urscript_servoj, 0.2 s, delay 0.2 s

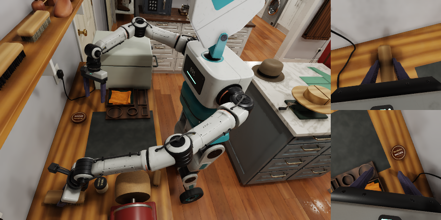R joints 104 33 -112 72 -71 69 -15, 598 -199 120, 12 15 -98, 76 -65 -1, 90. L joints 85 24 -104 36 102 -48 -5, 750 275 39, 47 -13 -88, -26 -96 0, 49. Torso joints 399. Base. Camera 529 623 830, -29 -65 -71, -95 30 11
servoj([1.8094, 0.5771, -1.9588, 1.2589, -1.2392, 1.2047, -0.2586]) # right
rq_move(75) # right
servoj([1.4749, 0.4154, -1.8108, 0.6317, 1.7859, -0.8338, -0.0806]) # left
rq_move(157) # left
set_torso([0.399])
set_base([0.000, 0.000, 0.0000])

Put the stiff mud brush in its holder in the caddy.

servoj([1.6862, 0.3431, -1.8946, 0.8235, -1.2176, 1.1277, -0.2447]) # right
rq_move(43) # right
servoj([1.5642, 0.4595, -1.7924, 0.7139, 1.7560, -0.9213, -0.0340]) # left
rq_move(176) # left
set_base([0.000, 0.000, 0.0002])
